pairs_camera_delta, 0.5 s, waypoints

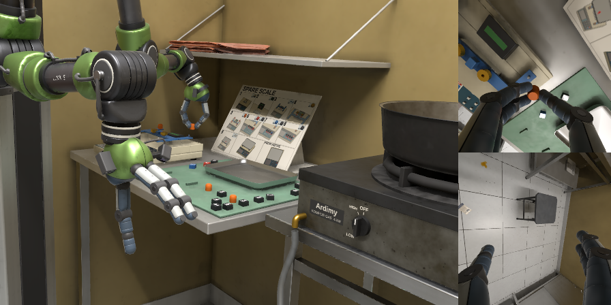R -111 115 733, 41 89 -19, 64 -43 -63, 126, tips 0 -75 146, 12 74 147, -12 74 147. L -131 -103 1783, -13 97 21, 98 15 -10, 9, tips 0 14 145, 12 -12 146, -12 -12 146. Base. Camera 423, 5 -98 -21

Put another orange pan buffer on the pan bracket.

R: position x=+0 y=+0 z=+0 thumb thumb_x=+0 thumb_y=+0 thumb_z=+0 index index_x=+0 index_y=+0 index_z=+0 middle middle_x=+0 middle_y=+0 middle_z=+0 | L: position x=-12 y=+11 z=+18 rotation rx=+0.5 ry=-2.6 rz=-0.3 grip=-9 thumb thumb_x=+0 thumb_y=-9 thumb_z=-3 index index_x=+0 index_y=+6 index_z=-2 middle middle_x=+0 middle_y=+9 middle_z=-4 | base forward=+0 left=+0 turn_left=+0.0
